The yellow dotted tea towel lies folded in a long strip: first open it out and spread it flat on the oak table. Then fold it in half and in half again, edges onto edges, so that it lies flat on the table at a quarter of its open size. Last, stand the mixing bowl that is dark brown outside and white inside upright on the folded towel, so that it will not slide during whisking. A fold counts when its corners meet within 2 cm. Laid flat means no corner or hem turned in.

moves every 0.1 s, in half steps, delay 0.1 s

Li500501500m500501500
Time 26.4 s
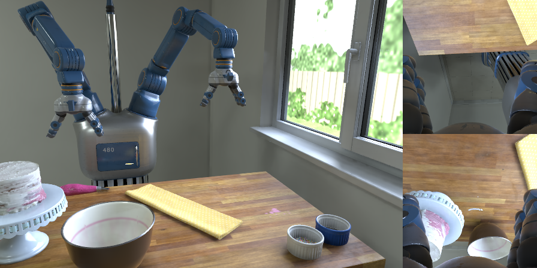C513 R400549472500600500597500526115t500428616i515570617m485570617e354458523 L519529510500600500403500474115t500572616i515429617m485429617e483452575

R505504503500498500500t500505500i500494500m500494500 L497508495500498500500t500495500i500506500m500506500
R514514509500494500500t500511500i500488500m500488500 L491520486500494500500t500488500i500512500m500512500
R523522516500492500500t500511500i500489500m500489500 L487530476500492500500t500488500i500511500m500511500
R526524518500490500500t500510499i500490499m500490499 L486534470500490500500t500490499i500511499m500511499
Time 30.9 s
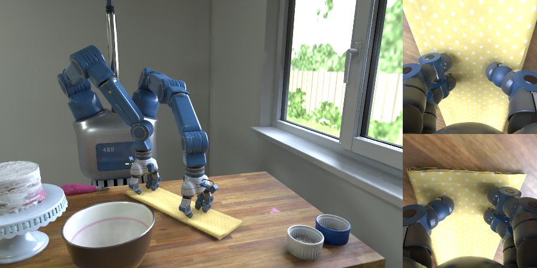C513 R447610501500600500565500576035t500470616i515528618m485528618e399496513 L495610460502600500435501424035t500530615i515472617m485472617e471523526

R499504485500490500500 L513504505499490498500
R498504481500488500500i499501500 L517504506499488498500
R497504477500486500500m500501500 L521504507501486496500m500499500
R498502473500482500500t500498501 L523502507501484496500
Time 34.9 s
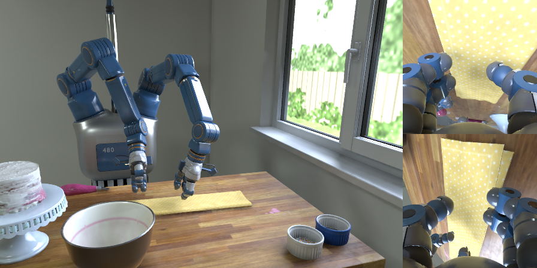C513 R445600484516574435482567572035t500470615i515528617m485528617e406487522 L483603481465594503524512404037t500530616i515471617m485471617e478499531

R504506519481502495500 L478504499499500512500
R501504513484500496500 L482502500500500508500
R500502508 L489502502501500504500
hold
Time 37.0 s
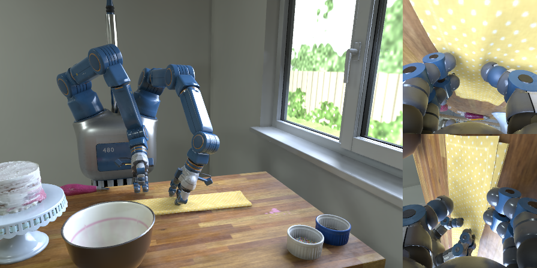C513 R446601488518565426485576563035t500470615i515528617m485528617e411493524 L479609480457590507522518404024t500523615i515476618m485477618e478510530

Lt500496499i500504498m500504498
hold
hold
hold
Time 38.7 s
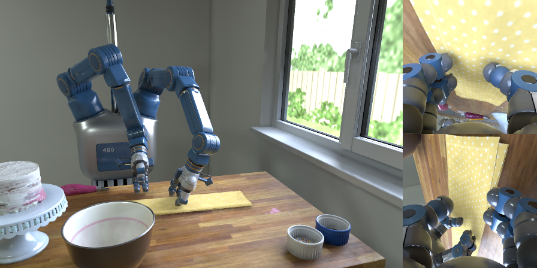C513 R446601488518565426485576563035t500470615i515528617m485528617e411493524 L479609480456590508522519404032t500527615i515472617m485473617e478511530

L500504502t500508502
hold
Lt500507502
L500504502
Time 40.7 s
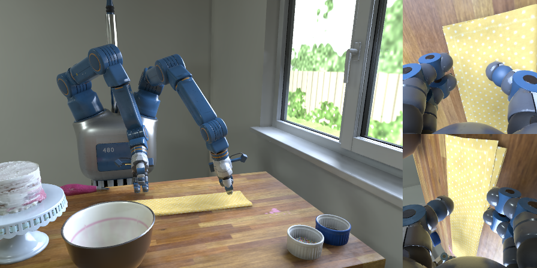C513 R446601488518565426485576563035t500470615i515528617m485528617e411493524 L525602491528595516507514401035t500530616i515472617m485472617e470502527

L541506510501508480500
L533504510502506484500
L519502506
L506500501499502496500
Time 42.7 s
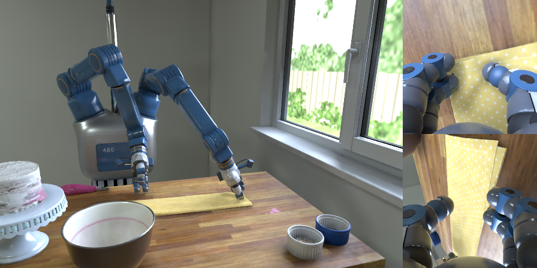C513 R446601488518565426485576563035t500470615i515528617m485528617e411493524 L534609491541589517504517401027t500525615i515475617m485475618e469512525

L499504498508500502500t500497501m500505500
L500504498508500502500t500497501i500505500m500506500
L500504498510500500500t500496500i500505500m500506499
L500504498512500501500t500496500i500505500m500506499
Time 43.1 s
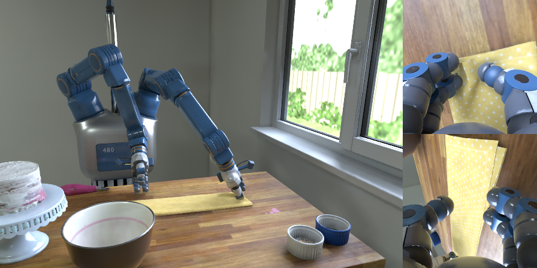C513 R446601488518565426485576563035t500470615i515528617m485528617e411493524 L534609490541589521504522402017t500520615i515480617m485481618e469515525

L501504496512500501500t500496501i500505500m500506500
L500504498510500500500t500497501i500505500m500506502
L500504500508500500500t500497501i500506502m500506503
L500504498t500496500i500507502m500508500
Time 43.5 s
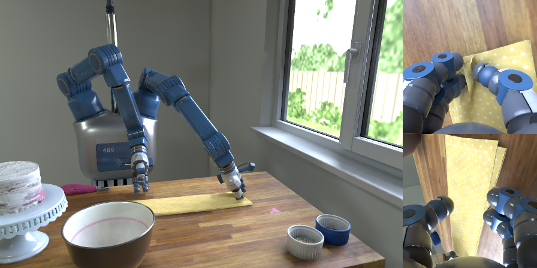C513 R446601488518565426485576563035t500470615i515528617m485528617e411493524 L534609488541587528504529404006t500514615i515485618m485486619e471521526

L500504498t500496501i500508501
Lt500496501i500507499m499506498
L502504500t500495500i500506498m499501500
Lt500495500
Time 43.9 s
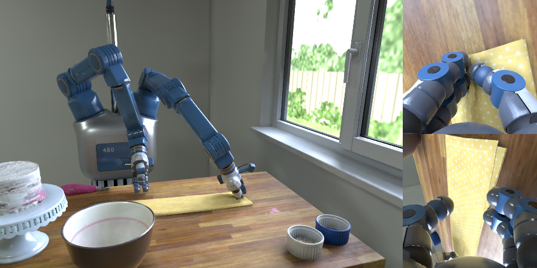C513 R446601488518565426485576563035t500470615i515528617m485528617e411493524 L534609488541586529504530405000t500510616i515491620m486490621e471524526

Lt500495500
L500502502
Lt500498499i500499501m499503499
Lt500496497i500502499m499506498
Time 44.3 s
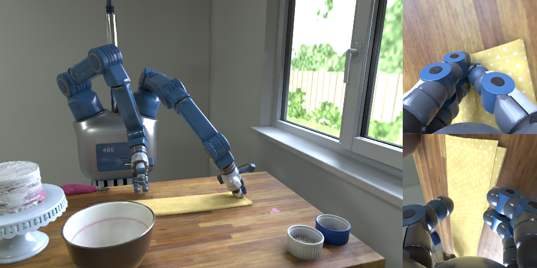C513 R446601488518565426485576563035t500470615i515528617m485528617e411493524 L534609488541586529504530405000t500506617i516492620m485489621e471524526

Lt500494496i500504498m499507497
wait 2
Li499502499
R502500500
R512500503 L500494500
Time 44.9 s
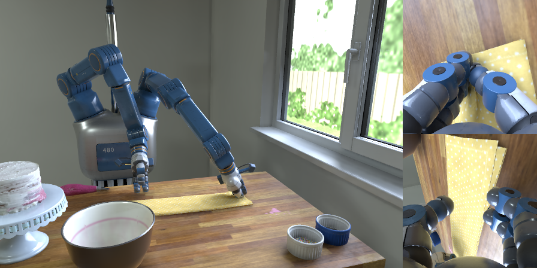C513 R446601488518565426485576563035t500470615i515528617m485528617e411493524 L534609488541586529504530405000t500505616i516494619m485490620e471524526

R521500507 L500484500
R533500510 L500470498m500506497
R544498512498502500500 L500462498
R554500515 L500456498
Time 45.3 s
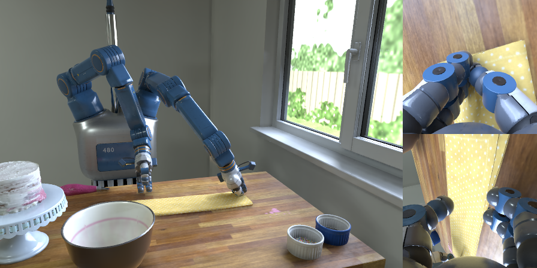C513 R450601489518565426485576563035t500470615i515528617m485528617e413494526 L534606487541586529504530405000t500505616i516494619m484491620e471521526

R562500516 L499452498
R566500517 L499450496
R568500518 L499452496
R560500516500502500500 L499456498
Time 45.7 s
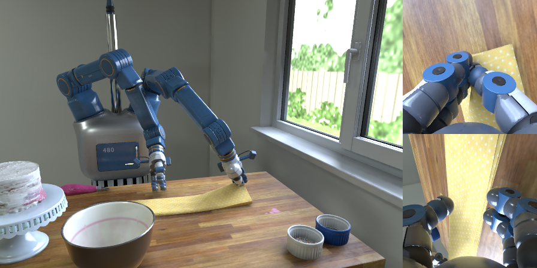C513 R464601492517564425485577562035t500470615i515528617m485528617e419497531 L534596486541586529504530405000t500505616i516494619m483491620e469513525

R552500514 L499464498
R543500510 L499470498
R531500507 L499478498
R516498504
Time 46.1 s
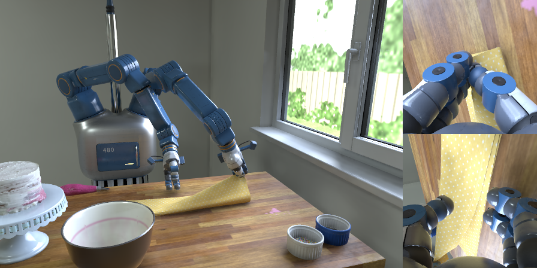C513 R475601495516564425486577563035t500470615i515528617m485528617e424502536 L533588486541586529504530405000t500505616i516494619m483491620e469508526

R505498503 L500496500
hold
hold
hold
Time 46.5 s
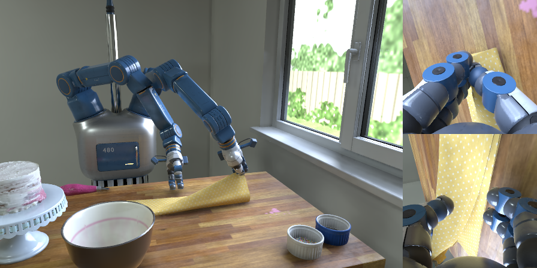C513 R478601495517564425486577563035t500470615i515528617m485528617e425503537 L533586485541586529504530405000t500505616i516494619m483491620e469507526

hold
hold
hold
R500500500
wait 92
R510500502 L499494504
R522500503500498500500 L498490508
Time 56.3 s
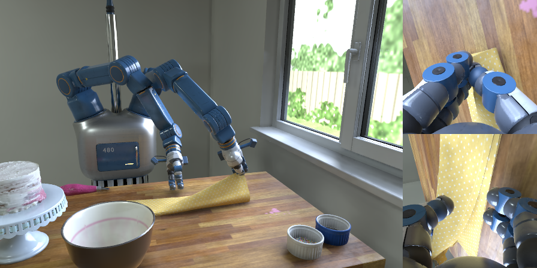C513 R478601495517564425486577563035t500470615i515528617m485528617e425503537 L533586486541586529504530405000t500505616i516494619m482492619e469507526

R534502504498494500500 L499484512
R540502503498494500500 L499482514
R546504505498494500500 L498478516
R552502506499492498500 L500476518
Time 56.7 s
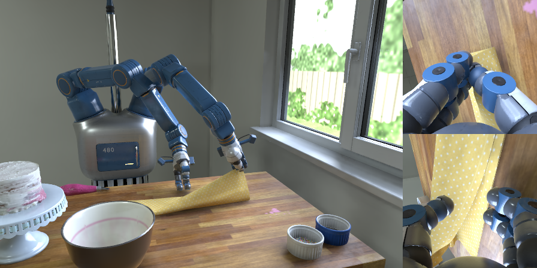C513 R486602496519563425484577561035t500470615i515528617m485528617e427506539 L533583488541586529504530405000t500505616i516494619m482492619e467502526

R550502506499492498500 L500476516
R544502504496492499500 L499480514
R534502502 L499484512
R526502502498496500500 L500488508
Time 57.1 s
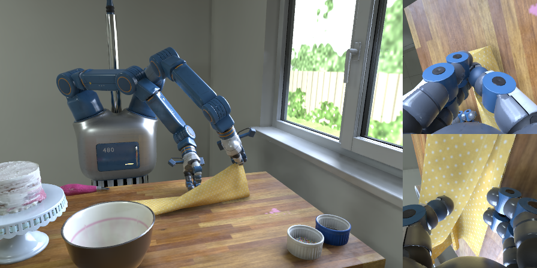C513 R496603497524562425481579559035t500470615i515528617m485528617e429513542 L533579491541586529504530405000t500505616i516494619m482492619e466496527

R514500501 L499492504
L500496502
hold
hold
hold
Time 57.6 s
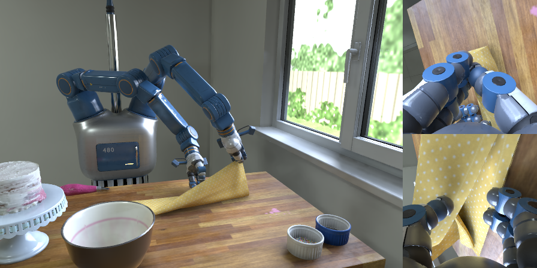C513 R498603497525561425480579558035t500470615i515528617m485528617e430515544 L533577492541586529504530405000t500505616i516494619m482492619e465494527

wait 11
R502498500t500496500i500505500m500505500
R503496497t500490500i500510500m500510500
R503494495t500485500i500515500m500515500
R503492495t500483500i500518500m500518500
R503492495t500486500i500515500m500515500
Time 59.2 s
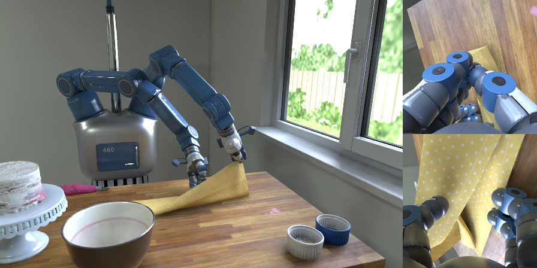C513 R499602496525561425480579558051t500462616i515536617m485536617e430515543 L533577492541586529504530405000t500504616i516494619m482492619e465494527

R503494495
R503494495
R503494495
R503492495
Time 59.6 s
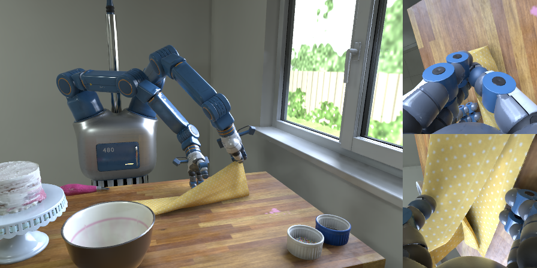C513 R500601495525561425480579558078t500449616i515549617m485549617e430515543 L533577492541586529504530405000t500504616i516494619m482492619e465494527

R503492495
R503494495
R501494494
R501494494
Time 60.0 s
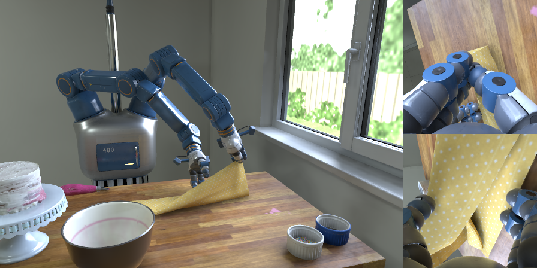C513 R501600493525561425480579558079t500448616i515550617m485550617e430515543 L533577492541586529504530405000t500504616i516494619m482492619e465494527

R503494495
R503496497
L500500502
hold
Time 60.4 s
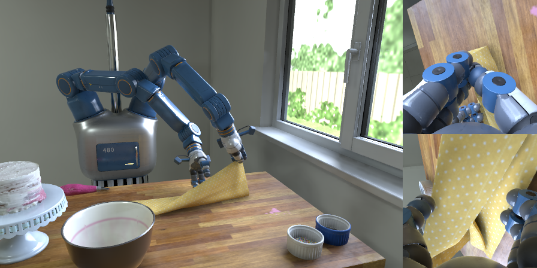C513 R501599492525561425480579558079t500448616i515550617m485550617e429515542 L533577492541586529504530405000t500504616i516494619m482492619e465494527

hold
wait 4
R502500492
R504502482
R505502477
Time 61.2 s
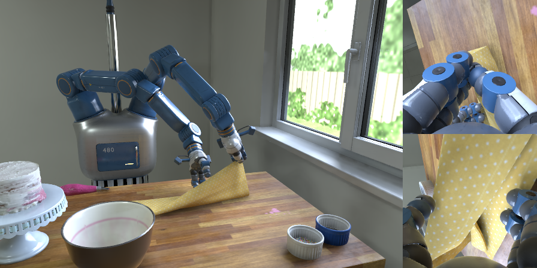C513 R502599491525561425480579558079t500448616i515550617m485550617e429515542 L533577492541586529504530405000t500504616i516494619m482492619e465494527

R508502473
R509502469
R508502467
R505502470
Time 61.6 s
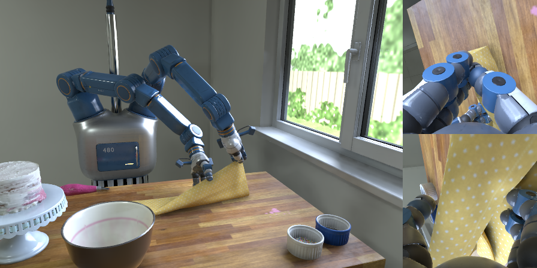C513 R503599484525562425480579558079t500448616i515550617m485550617e429520541 L533577492541586529504530405000t500504616i516494619m482492619e465494527

R504500474
R503500480
R502498484
R500498492
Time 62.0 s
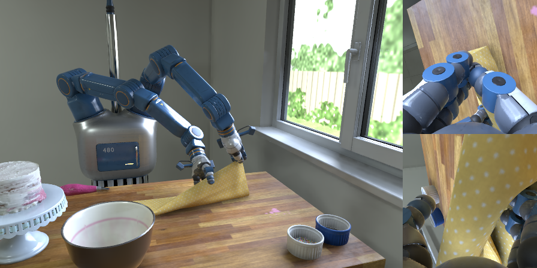C513 R504600479525561425480579558079t500448616i515550617m485550617e428526540 L533577492541586529504530405000t500504616i516494619m482492619e465494527

hold
hold
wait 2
R501498502
hold
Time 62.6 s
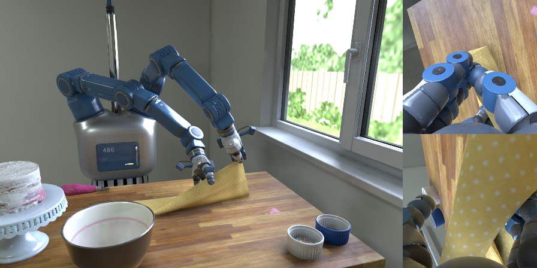C513 R504599478525561425480579558079t500448616i515550617m485550617e428526540 L533577492541586529504530405000t500504616i516494619m482492619e465494527

hold
hold
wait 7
R491502502t500505500i500494500m500495500
R481506502t500511500i500489500m500489500
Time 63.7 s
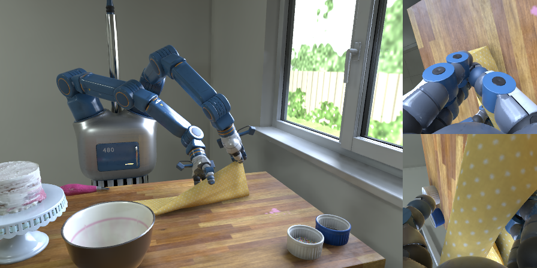C513 R504599478525561425480579558079t500448616i515550617m485550617e428526540 L533577492541586529504530405000t500504616i516494619m482492619e465494527

R471506499t500512500i500488500m500488500e490474479
R464504498t500512500i500488500m500488500
R458504496500502500500t500512500i500488500m500488500
R452504495t500512500i500488500m500488500
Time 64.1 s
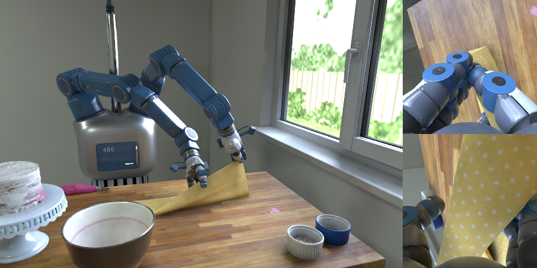C513 R497601478525561425481579558054t500461616i515538617m485538617e426520536 L533577492541586529504530405000t500504616i516494619m482492619e465494527

R448504494500502500500t500507500i500494500m500493500
R446504494t500507498i500494499m500494499
R444504493502502500500t500515493i500487495m500487495
R442504493t500522488i500481492m500481492
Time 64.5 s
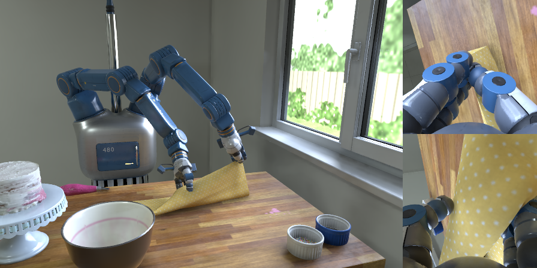C513 R486602477524561425481579558035t500471615i515529617m485529617e423512532 L533578492541586529504530405000t500504616i516494619m482492619e465494527

R442504493500502500500t500518490
R444504493t500509496i500491497m500491497
R444504493500502500500t500486509i500510506m500510506e477482476
R450504494t500484510
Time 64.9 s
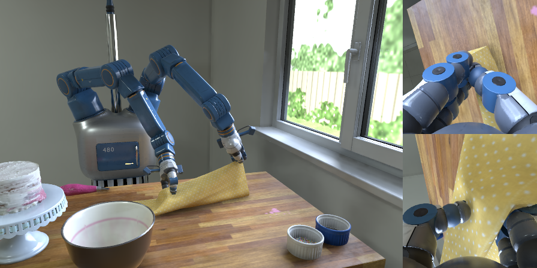C513 R474603475524562425482579559001t500489606i515513611m485513611e419506528 L533577492541586529504530405000t500504616i516494619m482492619e465494527

R474502498500502500500t500486507m500511505
R494500499t500493503
hold
R500498502
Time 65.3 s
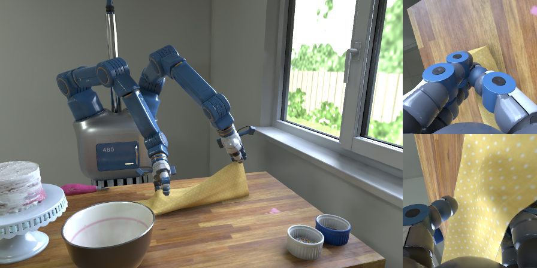C513 R469604474523562425483579559028t500474616i515525617m485525617e416504526 L533577492541586529504530405000t500504616i516494619m482492619e465494527

hold
hold
hold
hold
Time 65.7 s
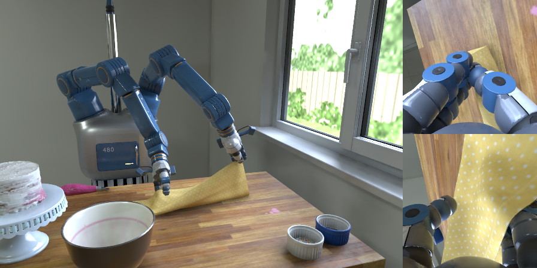C513 R469603474523562425483579559029t500474616i515525617m485525617e416504526 L533577492541586529504530405000t500504616i516494619m482492619e465494527

hold
hold
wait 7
R488500499
R478502497
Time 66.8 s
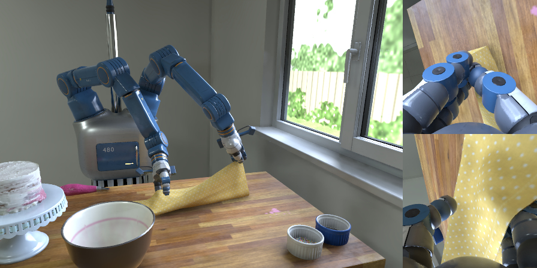C513 R469603474523562425483579559029t500473616i515525617m485525617e416504526 L533577492541586529504530405000t500504616i516494619m482492619e465494527

R470502495
R466504494500502500500
R464502494
R466502494
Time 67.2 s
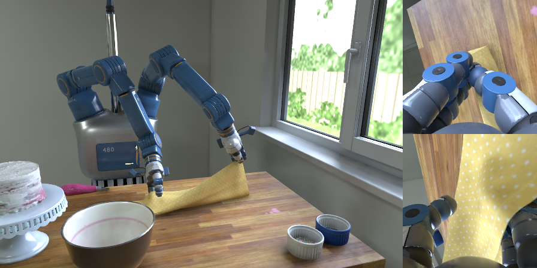C513 R462604473522562424483579559029t500473616i515525617m485525617e414503524 L533577492541586529504530405000t500504616i516494619m482492619e465494527

R468502497
R472502498500502500500
R480500497
R484500498
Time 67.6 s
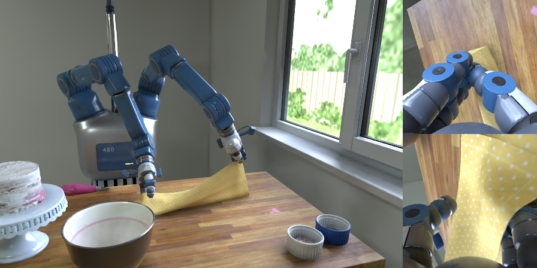C513 R456605472522562424484579559029t500473616i515525617m485525617e411502521 L533577492541586529504530405000t500504616i516494619m482492619e465494527

hold
hold
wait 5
Rt500505500i501495500m500495500
hold
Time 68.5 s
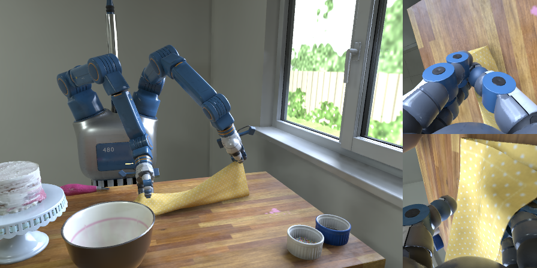C513 R454605472522562424484579559029t500473616i515525617m485525617e410501520 L533577492541586529504530405000t500504616i516494619m482492619e465494527

Rt500505500i500494500m500495500
Rt500505500i500494500m500495500
Rt500505500i500494500m500495500
Rt500505500i500494500m500495500
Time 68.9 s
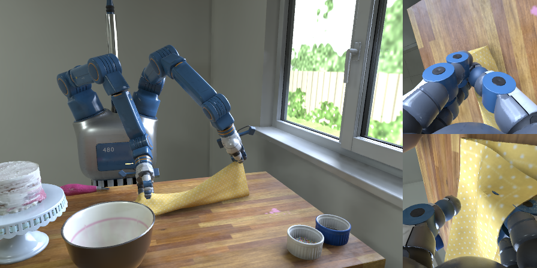C513 R454605472522562424484579559019t500479616i515520618m485521618e410501520 L533577492541586529504530405000t500504616i516494619m482492619e465494527

Rt500506500i500493501m500494500
Rt500506500i500492502m500494501
Rt500506500i500492501m500493503
Rt500506500i500492499m500492501
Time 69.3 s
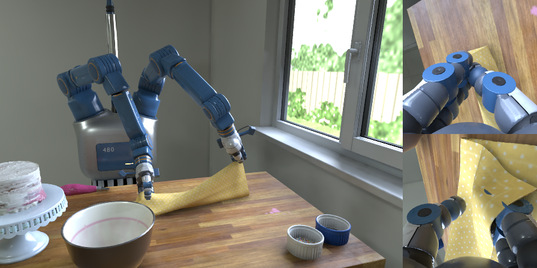C513 R454605472522562424484579559007t500485616i515514620m485515618e410501520 L533577492541586529504530405000t500504616i516494619m482492619e465494527

Rt500506499i500493497m500492498
R497498503t500506500m500492497
Rt500506500
hold
